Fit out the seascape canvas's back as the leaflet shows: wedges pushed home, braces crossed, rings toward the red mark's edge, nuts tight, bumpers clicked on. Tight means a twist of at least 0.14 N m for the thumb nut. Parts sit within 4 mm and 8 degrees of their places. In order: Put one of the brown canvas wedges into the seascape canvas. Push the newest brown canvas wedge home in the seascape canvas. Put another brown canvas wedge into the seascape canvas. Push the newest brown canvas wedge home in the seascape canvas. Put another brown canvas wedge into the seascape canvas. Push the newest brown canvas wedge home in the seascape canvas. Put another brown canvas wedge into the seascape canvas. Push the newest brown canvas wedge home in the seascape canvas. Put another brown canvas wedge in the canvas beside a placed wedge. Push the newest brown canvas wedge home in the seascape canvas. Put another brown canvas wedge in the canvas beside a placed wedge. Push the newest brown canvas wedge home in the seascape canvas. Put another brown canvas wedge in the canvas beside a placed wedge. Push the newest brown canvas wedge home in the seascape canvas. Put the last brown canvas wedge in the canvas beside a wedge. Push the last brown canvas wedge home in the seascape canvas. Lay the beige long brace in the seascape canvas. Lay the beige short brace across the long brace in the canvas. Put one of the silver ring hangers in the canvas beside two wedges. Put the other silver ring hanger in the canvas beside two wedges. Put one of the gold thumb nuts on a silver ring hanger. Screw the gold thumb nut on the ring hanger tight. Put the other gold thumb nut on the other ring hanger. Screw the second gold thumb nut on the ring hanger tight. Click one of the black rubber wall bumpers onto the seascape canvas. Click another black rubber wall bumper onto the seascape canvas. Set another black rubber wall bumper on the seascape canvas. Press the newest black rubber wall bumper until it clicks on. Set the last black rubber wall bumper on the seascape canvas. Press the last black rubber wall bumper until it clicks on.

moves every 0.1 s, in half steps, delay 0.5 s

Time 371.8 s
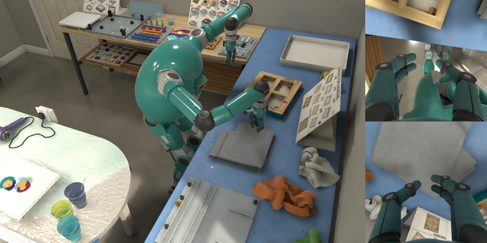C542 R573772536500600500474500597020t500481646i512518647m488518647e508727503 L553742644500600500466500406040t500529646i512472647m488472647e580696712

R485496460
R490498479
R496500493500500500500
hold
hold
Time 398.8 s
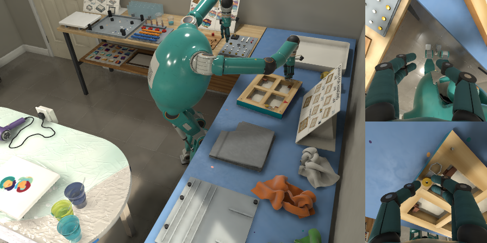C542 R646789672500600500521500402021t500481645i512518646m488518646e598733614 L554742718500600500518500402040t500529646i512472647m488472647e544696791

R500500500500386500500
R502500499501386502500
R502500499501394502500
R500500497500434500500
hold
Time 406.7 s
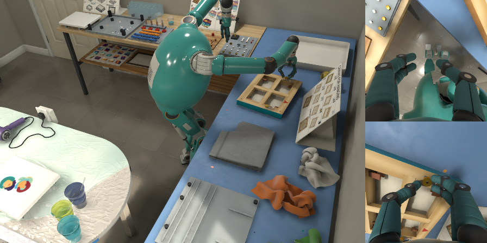C542 R645789671500600500600500494019t500481646i512517646m488518647e598732613 L554742718500600500518500402040t500529646i512472647m488472647e544696791

hold
Rt500504500i500496500m500495500
R497500500503500500500t500505500i500495500m500494500
Rt500505500m500494500
R500500500500500500500t500505500i500495500m500494500
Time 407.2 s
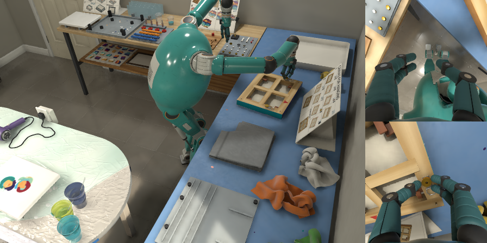C542 R646789671500600499577500563019t500481646i512517646m488518647e599731614 L554742718500600500518500402040t500529646i512472647m488472647e544696791

Rt500505500i500495500m500494500
Rt500505500i500495500m500493499
R499504498t500506500i500495500m500497499
R499508498500508500500i500498500
R499510498500550500500t500510495i500492496m500488495
R498512501500592500500t500520488i500484492m500480491
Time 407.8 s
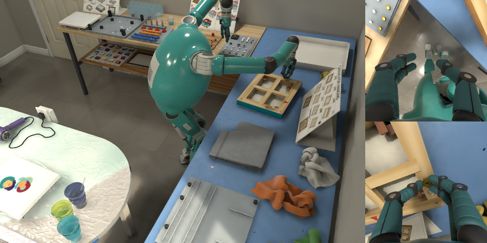C542 R645789671500600500577500563009t500487646i512513647m488513647e598731613 L554742718500600500518500402040t500529646i512472647m488472647e544696791

R498512501498612501500t500525482i500477487m500473486
R498512501498616501500t500525483i500478488e498516504
R498512501500618500500e498518504
R497512500500618500500
R497512500500616500500
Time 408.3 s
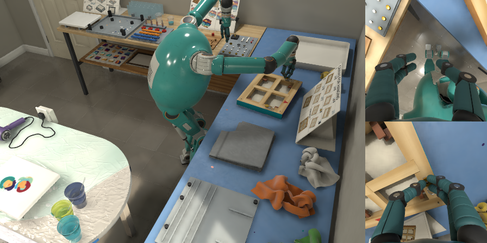C542 R645789671500600501586499550001t500493645i512509647m488512648e598731613 L554742718500600500518500402040t500529646i512472647m488472647e544696791

R498512501498616501500
R498512501500616503500
R497512503501616502500
R496512501500616500500
R497512503500618500500
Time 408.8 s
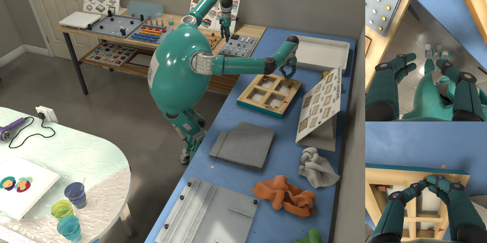C542 R646789672501600501585500447000t500493645i512509647m488512648e598733614 L554742718500600500518500402040t500529646i512472647m488472647e543696791

R497512503500618500500
R497512503500616500500
R497512503500616500500
R497512503500616500500
R497512503500616500500
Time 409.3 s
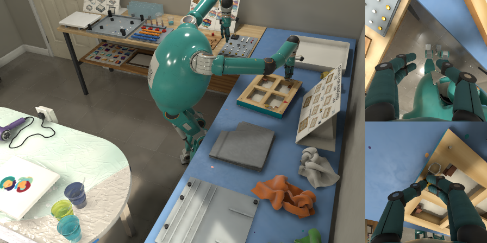C542 R646789672501600500491500400000t500493645i512509647m488511648e598734614 L554742718500600500518500402040t500529646i512472647m488472647e544696791

R497512503500618500500e498522501
R497512503500618500500
R497514503500616500500
R498514501499616498500
R498514501499616498500
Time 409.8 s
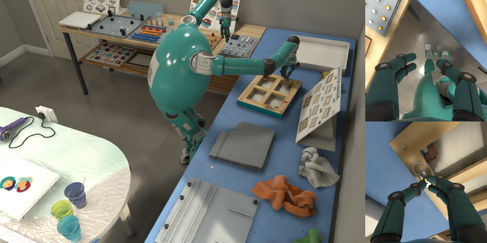C542 R646789671500600500407500463000t500492645i512509647m488511648e598735615 L554742718500600500518500402040t500529646i512472647m488472647e543696791

R498514501500616500500
R498514501500616500500
R498514501500616500500
R498514501500610500500
R497514500498568501500
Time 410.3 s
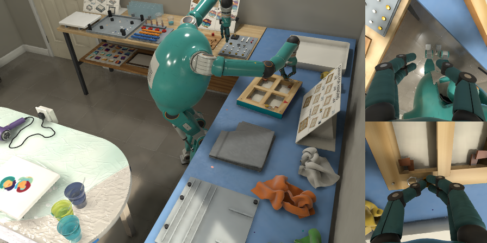C542 R646789671500600500425500566000t500492645i512508646m488511647e598738615 L554742718500600500518500402040t500529646i512472647m488472647e544696791

R497514500498526501500
hold
R499514498
Rt500526484
R499512498t500518489i500486492m500482491
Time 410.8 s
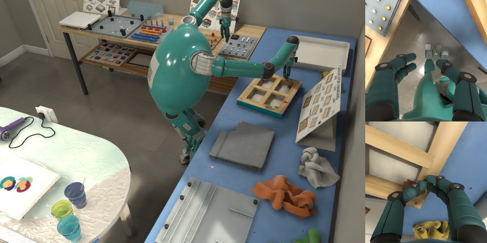C542 R646789671500600501523499597000t500492645i512508646m488511647e597741615 L554742718500600500518500402040t500529646i512472647m488472647e544696791

Rt500502497i500499497m500495496
R499506498t500491501i500508500m500505499
R499502498498492501500t500489502i500510501m500507500
R499500498500450500500t500487503i500510502m500507501
R500500500501406502500t500491502i500504501
R503498500501388502500t500498500m500501500
R504500502501386502500
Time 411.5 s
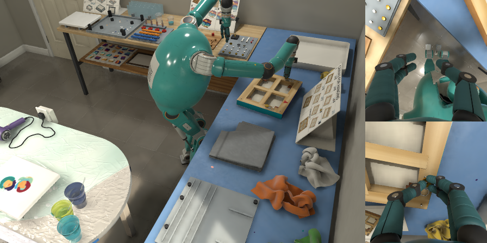C542 R646789671500600500534500594001t500492644i512509646m488511647e597741615 L554742718500600500518500402040t500529646i512472647m488472647e544696791

R503500500501386502500
R501500502500386500500t500501500
R501500502500384500500t500501500
R501502502501384502500
R501500502501386502500
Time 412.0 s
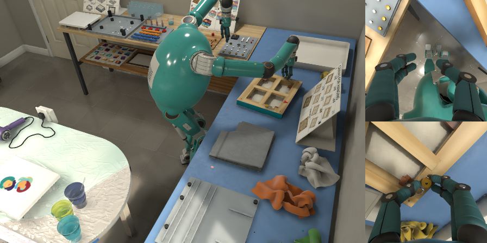C542 R646789671500600500475500597021t500479646i512518647m488518647e598739615 L554742718500600500518500402040t500529646i512472647m488472647e544696791

R500500503500384500500
R500500503500384500500
R498502501501386502500
R498500501501384502500
R498500501500384500500
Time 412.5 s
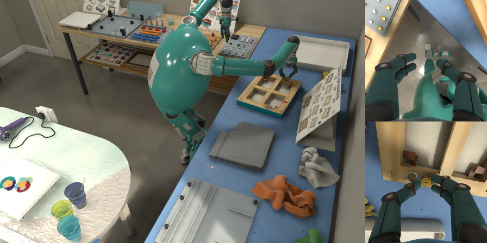C542 R646789671500600500402500522020t500481646i512518647m488518647e598737615 L554742718500600500518500402040t500529646i512472647m488472647e544696791

R498500501500384500500
R497500500501384502500
R499500498501384502500
R499500498500384500500
R499500498500384500500
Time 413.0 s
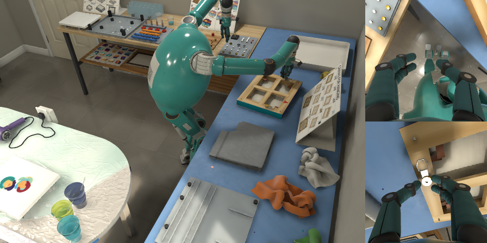C542 R646789672500600500436500423019t500481646i512518647m488518647e598735615 L554742718500600500518500402040t500529646i512472647m488472647e544696791

R499502498501384502500
R499502498500384503500
R499500498500384500500
R500500500500384500500
R500500497500386500500
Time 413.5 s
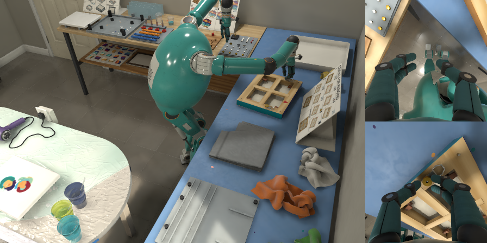C542 R645789672500600500541500409019t500481646i512518647m488518647e598733614 L554742718500600500518500402040t500529646i512472647m488472647e544696791

R500500497501384502500
R502500499500392503500
R502502499498434501500
R500502500500478500500
hold
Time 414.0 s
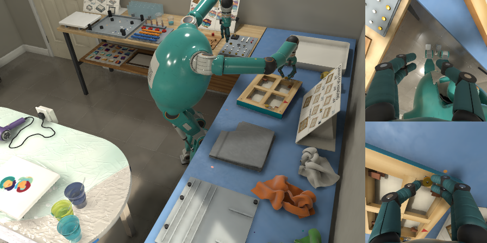C542 R645789671500600500600500495019t500481646i512518647m488518647e598732613 L554742718500600500518500402040t500529646i512472647m488472647e544696791

R500500500500500500500
Rt500504500i500495500m500496500
R500498500t500505500m500495500
Rt500505500i500494500m500495500
Rt500505500i500494500m500495500
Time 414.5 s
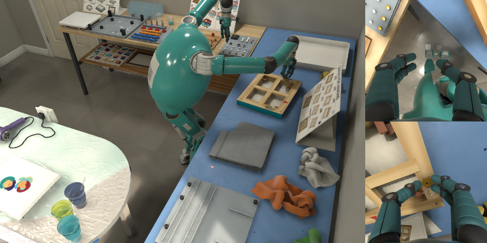C542 R645790671500600500577500564019t500481646i512518647m488518647e599731613 L554742718500600500518500402040t500529646i512472647m488472647e544696791

Rt500505500i500494500m500495500
Rt500505500i500494500m500494500
Rt500505500i500494500m500494500
R499504498i500497499m500497499
R499508498500508500500t500510495i500490495m500490495
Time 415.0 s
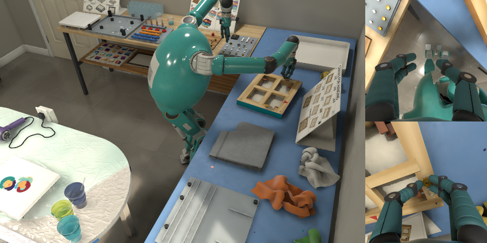C542 R645789671500600500577500564010t500486646i512512647m488513647e599731613 L554742718500600500518500402040t500529646i512472647m488472647e544696791

R499510498500548500500t500519488i500482490m500482490
R499512498500592500500t500526482i500475486m500475486
R498512501500614500500m500475487e498516504
R497512500498618501500i500476487e498518504
R497512500498616501500
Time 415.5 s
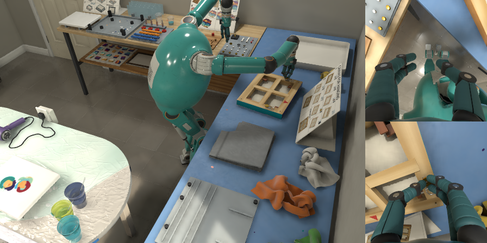C542 R645789671500600500577500563001t500492646i512509648m488511648e599731613 L554742718500600500518500402040t500529646i512472647m488472647e544696791

R498512501498616501500
R498512501500616500500
R498512501500618500500
R498512501500618500500
R498512501500616500500
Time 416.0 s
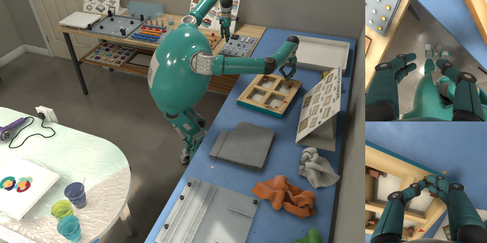C542 R646789672500600501598500478001t500492645i512509647m488511647e598732613 L554742718500600500518500402040t500529646i512472647m488472647e544696791

R498512501500618500500
R498512501500616500500
R500512503500616500500
R500512503501616502500
R498512501500616500500
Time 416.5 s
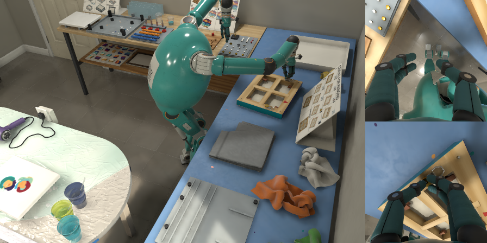C542 R646789672501600500524500403001t500492645i512509647m488511647e598734614 L554742718500600500518500402040t500529646i512472647m488472647e544696791

R498512501500618500500
R498512501500618500500e497520503
R498512501500618500500
R498512501499616498500
R498512501499616498500
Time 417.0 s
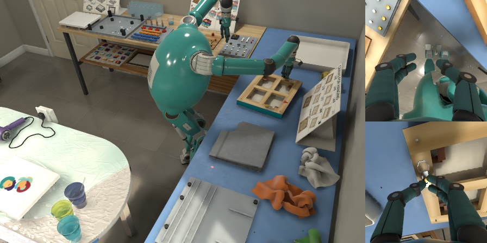C542 R646789671500600500425500434001t500492645i512509647m488511647e598735615 L554742718500600500518500402040t500529646i512472647m488472647e544696791

R500514500500616500500
R500514500500618500500
R500514500499618498500
R498514501499618498500
R497514500499618498500
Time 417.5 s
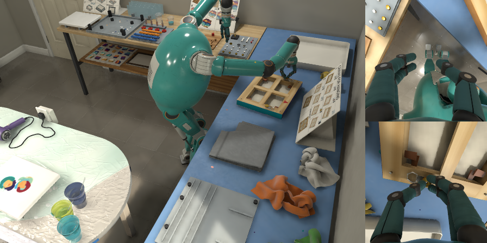C542 R646789671500600500407500538001t500491645i512509647m488511647e598737615 L554742718500600500518500402040t500529646i512472647m488472647e544696791

R497514500500610500500
R499514498498568501500
R499514498498524501500
hold
hold
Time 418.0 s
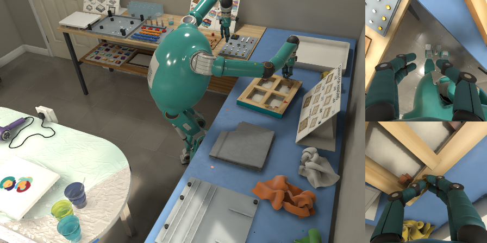C542 R646789671500600500492500600001t500491645i512509647m488511647e597740615 L554742718500600500518500402040t500529646i512472647m488472647e544696791

R499512498t500526484m500476488
Rt500519489i500484491m500483491
R499506498t500503497i500498497m500496497
R499502498498492501500t500492500i500508499m500505499
R499500498500452500500t500489501i500509500m500507500
R500500497501408502500t500488502i500509501m500508500
R503500500501390502500t500495501i500504500m500505500
R503500503500388500500i500501500m500501500
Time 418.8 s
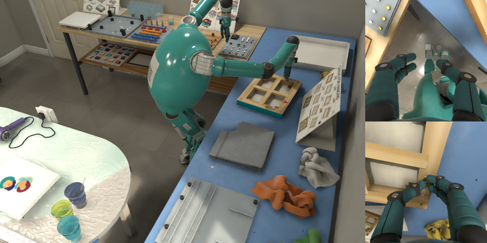C542 R646789671500600501533499594002t500491645i512509647m488511647e597741615 L554742718500600500518500402040t500529646i512472647m488472647e544696791

R501500502500386500500
R501500502501384502500
R503500500501384502500
R501500502500386500500
R501500502500386500500
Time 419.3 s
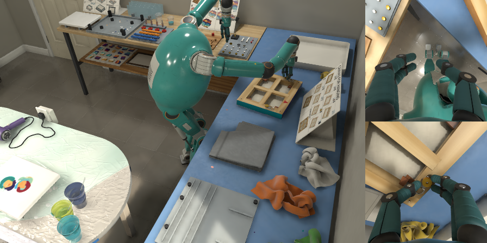C542 R646789671500600500477500597020t500480645i512518647m488518646e598739615 L554742718500600500518500402040t500529646i512472647m488472647e544696791

R500502503498386501500e500500503
R500500503501384502500
R498500501501386502500
R500498500500388500500
R498502501500386500500
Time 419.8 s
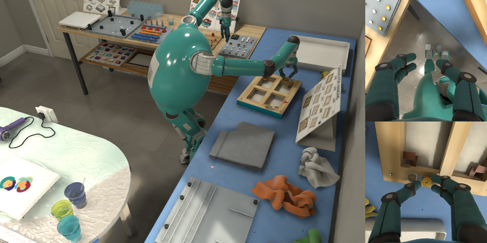C542 R646789671500600500403500524020t500481645i512518646m488518646e598736614 L554742718500600500518500402040t500529646i512472647m488472647e544696791

R498502501501386502500
R497500500500386503500
R497500500500386500500
R498500501500386500500
R499500498501386502500
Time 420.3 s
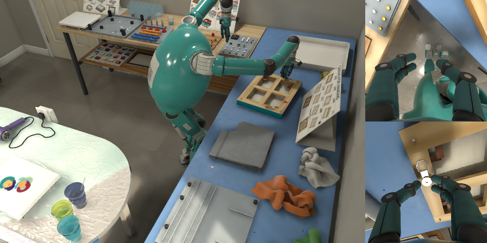C542 R646789672500600500434500425020t500481645i512518646m488518646e598735615 L554742718500600500518500402040t500529646i512472647m488472647e544696791

R499500498501386502500
R499502498500386500500
R499502498500394500500
R499502498498434501500
hold
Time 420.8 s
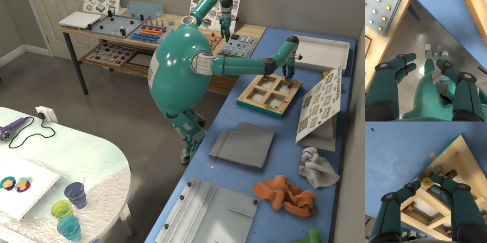C542 R646789672500600500536500407020t500481645i512518646m488518646e598734614 L554742718500600500518500402040t500529646i512472647m488472647e544696791

R501500502501496502500
hold
hold
Rt500504500i500496500m500496500
Rt500505500
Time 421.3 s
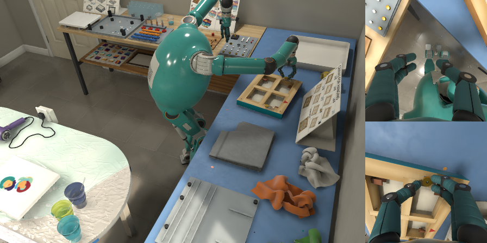C542 R645790671500600500597500474020t500481645i512518646m488518646e598732613 L554742718500600500518500402040t500529646i512472647m488472647e544696791

R501500502t500505500i500495500m500495500
R501500502499500498500t500505500i500495500m500495500
Rt500505500i500495500m500495500
Rt500505500i500495500m500495500
R499502498t500505500i500495500m500495500
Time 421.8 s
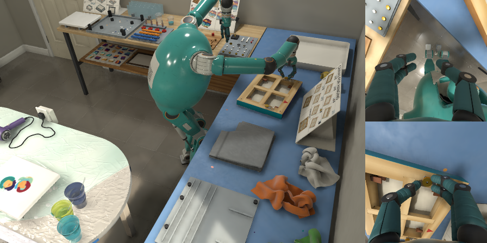C542 R645789672500600500597500476018t500482645i512517646m488517646e598732614 L554742718500600500518500402040t500529646i512472647m488472647e544696791

R500506500500508500500t500505500i500499500m500497500
R500510500500550500500t500505498i500495498m500495498
R500512500500592500500t500514492i500487494m500486494
R501512502500610500500t500523485i500479489m500478488
R500512503500616500500t500526483i500477488m500476487
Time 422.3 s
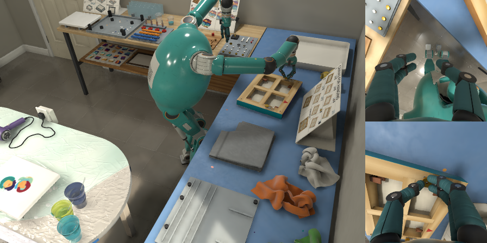C542 R646789672500600500597500476005t500489646i512510647m488512647e598732614 L554742718500600500518500402040t500529646i512472647m488472647e544696791

R500512503500616500500
R500512503500616500500e497518503
R500512503500616500500
R500512503502616499500
R500512503502616499500
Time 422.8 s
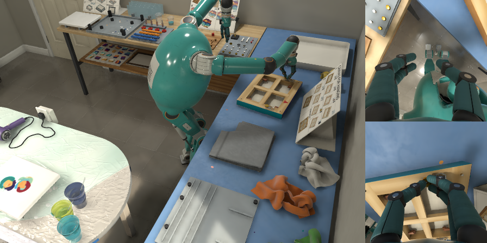C542 R646789672500600500568500427002t500492645i512509647m488511647e598733614 L554742718500600500518500402040t500529646i512472647m488472647e544696791

R500512503500616500500
R500512503500616500500
R500512503502616499500
R500512503502616499500
R500512503502616499500
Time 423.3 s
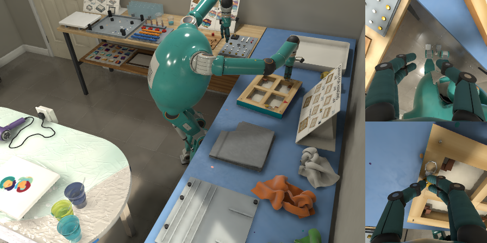C542 R646789671501600500466500406002t500492645i512510647m488512647e598735615 L554742718500600500518500402040t500529646i512472647m488472647e544696791

R500512503502616499500
R500512503500616500500
R501512502499616498500e497520505
R501512502499616498500
R501514502500616497500
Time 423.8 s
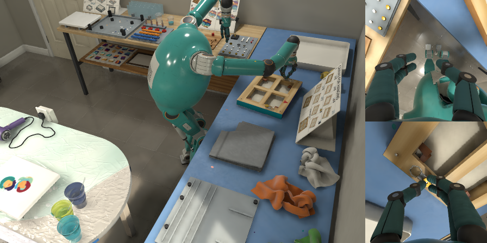C542 R646789671500600500401500487002t500492645i512509647m488512647e598736615 L554742718500600500518500402040t500529646i512472647m488472647e544696791

R501514502500616497500
R501514502500616500500
R500514500500608500500
R500514500500568500500
hold
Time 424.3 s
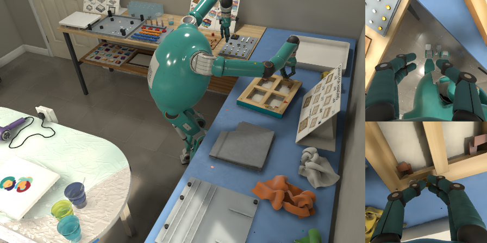C542 R646789671500600500443500582002t500491645i512509647m488511647e598739615 L554742718500600500518500402040t500529646i512472647m488472647e544696791

R500514500500506500500
hold
hold
R502512499498500501500i500478488m500477488
R502510499t500519489i500485492m500483492
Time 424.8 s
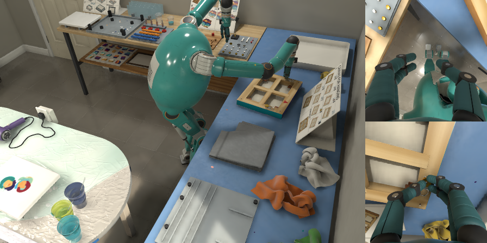C542 R646789671500600500532500595002t500491645i512509647m488511647e597742615 L554742718500600500518500402040t500529646i512472647m488472647e544696791

R502506499t500503497i500498497m500496497
R502502499500492500500t500492500i500507499m500505499
R502500499500456500500t500490501i500509500m500507500
R502500499501418502500t500488502i500509501m500508501
R502500499501402502500t500494501i500505501m500504501
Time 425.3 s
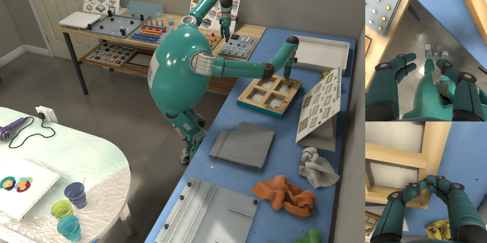C542 R646789671500600500534500594002t500491645i512509647m488511647e597742616 L554742718500600500518500402040t500529646i512472647m488472647e544696791

R503500500500398500500t500498500
R501500502500398500500t500501500i500500501
R501500502500398503500
R501500502500398503500i500499500
R501500502500398500500
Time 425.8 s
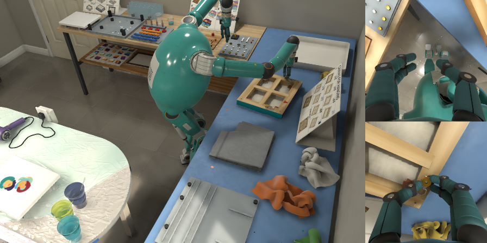C542 R646789671500600500502500600017t500482645i512516646m488516646e597741615 L554742718500600500518500402040t500529646i512472647m488472647e544696791

R500502500500398500500
R501502502501398502500
R501500502501398502500
R500500503500398500500
R498500501500398500500
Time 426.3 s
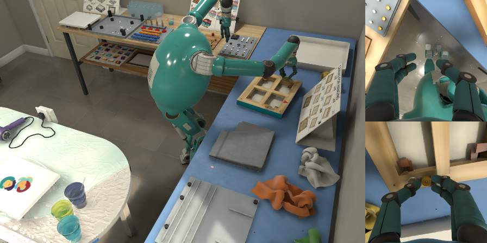C542 R646789671500600500418500557020t500481645i512518647m488518647e598738615 L554742718500600500518500402040t500529646i512472647m488472647e544696791

R498500501500398500500
R498500501501398502500
R498502501500404503500
R500502500498442501500
R500502500500480500500
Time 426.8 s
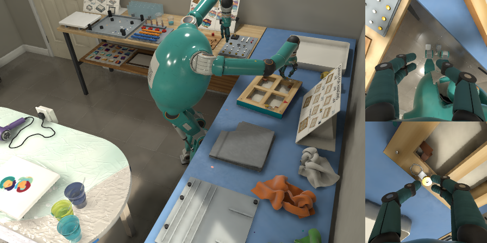C542 R646789672500600500407500465019t500481645i512517647m488518647e598736615 L554742718500600500518500402040t500529646i512472647m488472647e544696791

R500500500
R500500500
Rt500504500i500496500m500496500
R502500499t500505500i500495500m500495500
R503498497t500505500i500495500m500495500
